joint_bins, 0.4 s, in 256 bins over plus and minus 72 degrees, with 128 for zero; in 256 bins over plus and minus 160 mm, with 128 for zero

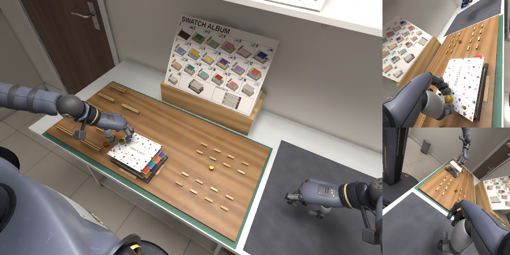R joints 70 74 -80 77 125 -79 -94, 465 -434 115, 0 0 -100, 0 100 0, 17, tips 17 24 107, 17 69 107, 6 43 74, -10 40 66, -21 39 60. L joints 71 76 -97 131 53 -38 25, 406 210 90, 2 -2 -100, -73 68 -3, 27, tips 15 -26 125, 24 -68 126, 7 -68 126, -10 -40 66, -21 -39 59. Torso joints 706. Base. Camera 92 -241 748, 58 29 -76, 48 -87 3

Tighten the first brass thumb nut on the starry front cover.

128 128 128 128 128 128 128 46 128 128 128 128 128 128 128 128 128 128 128 128 128 128 128 132 129 125 123 149 135 98 0 128 123 128 128 134 128 128 134 128 128 128 128 128 128 128 128 128 128 128
